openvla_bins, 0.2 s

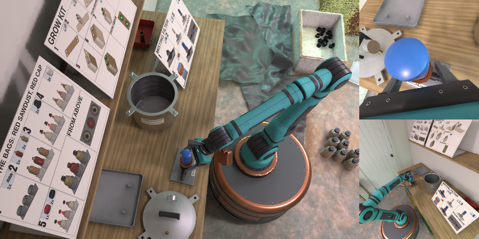R 30 188 1546, -62 50 60, -28 -86 42, 78. Base. Camera 1546, 2 -45 -89

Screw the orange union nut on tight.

128 128 128 128 128 128 113 128 128 128
